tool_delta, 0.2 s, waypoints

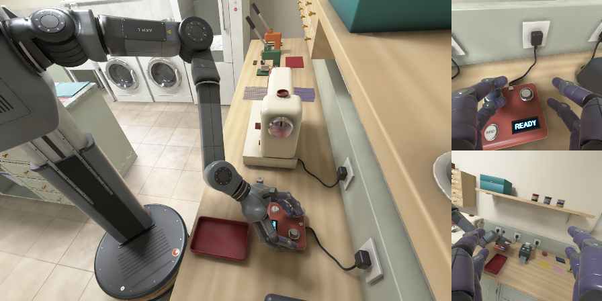R -461 193 108, 100 7 2, 3 -24 -97, 151, tips 22 -87 176, 22 87 176, -22 87 176, -22 -87 176. L 134 609 272, 73 61 -30, -39 1 -92, 83, tips 22 57 176, 22 -46 176, -22 -51 176, -22 51 176. Camera 695, -7 71 71, 100 10 0

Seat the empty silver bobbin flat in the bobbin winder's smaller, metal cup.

R500500501 L499499501500499499491t500495500i500505500m500505500r500495500
